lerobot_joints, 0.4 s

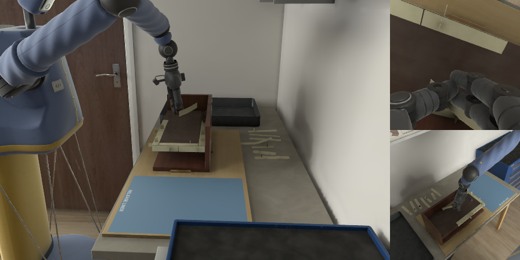R joints 121 22 -108 120 -66 14 83, 640 31 197, 13 9 -99, -29 96 6, 0, tips 0 -7 175, 15 3 177, -15 4 178. Torso joints 610. Base. Camera 815 -1462 649, -6 94 -34, 100 7 0
{"j1.pos": 121.5, "j2.pos": 22.0, "j3.pos": -107.8, "j4.pos": 120.3, "j5.pos": -66.1, "j6.pos": 14.2, "j7.pos": 82.6, "grip.pos": 0, "thumb_x.pos": 0.0, "thumb_y.pos": -6.8, "thumb_z.pos": 175.4, "index_x.pos": 15.2, "index_y.pos": 2.6, "index_z.pos": 177.5, "middle_x.pos": -15.2, "middle_y.pos": 3.9, "middle_z.pos": 177.6, "t1.pos": 610.0, "forward.pos": 0.0, "left.pos": 0.0, "turn_left.pos": 0.0}

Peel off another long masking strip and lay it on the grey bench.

{"j1.pos": 121.8, "j2.pos": 22.1, "j3.pos": -107.6, "j4.pos": 120.0, "j5.pos": -66.4, "j6.pos": 14.8, "j7.pos": 82.2, "grip.pos": 0, "thumb_x.pos": 0.0, "thumb_y.pos": 0.1, "thumb_z.pos": 172.4, "index_x.pos": 15.2, "index_y.pos": -3.4, "index_z.pos": 174.5, "middle_x.pos": -15.2, "middle_y.pos": -0.2, "middle_z.pos": 175.4, "t1.pos": 610.1, "forward.pos": 0.0, "left.pos": 0.0, "turn_left.pos": 0.0}
